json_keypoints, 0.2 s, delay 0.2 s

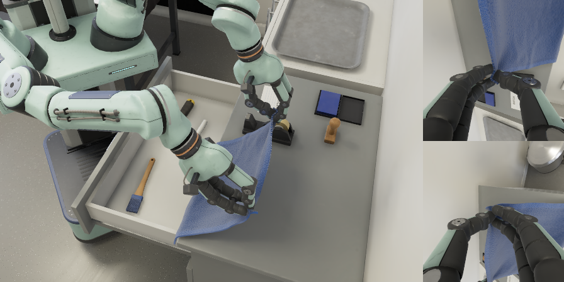R 852 201 352, 46 46 -76, -54 -54 -65, 0, tips 0 -8 177, 15 6 178, -15 6 178. L 663 394 356, 29 30 -91, -64 -65 -41, 0, tips 0 11 177, 15 -6 179, -15 -6 179. Camera 1215 -55 1094, -56 28 -78, 44 90 0
{"right": {"points": [797.2, 146.3, 443.2, 857.6, 206.9, 358.5, 846.9, 196.1, 345.5], "thumb": [0.0, -8.1, 176.6], "index": [15.2, 6.0, 178.2], "middle": [-15.2, 6.4, 178.5]}, "left": {"points": [628.4, 358.2, 465.5, 656.6, 387.4, 352.1, 669.4, 400.3, 360.4], "thumb": [0.0, 10.6, 176.9], "index": [15.2, -6.0, 178.9], "middle": [-15.2, -5.8, 178.8]}}

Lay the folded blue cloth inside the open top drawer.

{"right": {"points": [814.4, 163.7, 381.8, 883.3, 232.8, 311.2, 874.1, 223.5, 296.0], "thumb": [0.0, 23.4, 157.3], "index": [15.2, -19.1, 164.7], "middle": [-15.2, -19.4, 164.0]}, "left": {"points": [643.5, 375.4, 409.3, 683.3, 414.4, 302.5, 695.4, 426.7, 313.5], "thumb": [0.0, -22.7, 157.0], "index": [15.2, 22.5, 163.6], "middle": [-15.2, 20.8, 164.2]}}
